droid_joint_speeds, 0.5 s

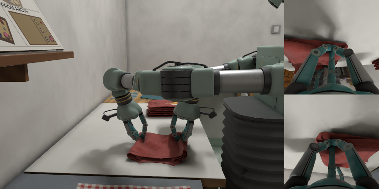R joints 80 8 -83 117 -160 142 174, 393 -2 31, 17 -14 -98, 55 83 -2, 0, tips 0 -6 147, 5 3 148, -9 7 148. L joints 89 5 -94 52 -105 110 -39, 555 -5 30, -28 -17 -94, 63 -78 -5, 0, tips 0 5 148, 6 -3 148, -9 -6 149. Torso joints 237. Base. Camera 425 864 368, 13 -97 -20, -99 -12 -2

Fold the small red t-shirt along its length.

[-0.02, 0.04, 0.03, 0.09, 0.01, -0.04, -0.02, 0.76, 0.000, -0.088, 0.030, 0.094, 0.055, 0.048, -0.095, 0.053, 0.048, 0.03, -0.04, -0.05, -0.04, -0.03, 0.02, -0.06, 0.76, 0.000, 0.089, 0.031, 0.102, -0.058, 0.050, -0.095, -0.054, 0.048, 0.000, 0.000, 0.000, 0.000]
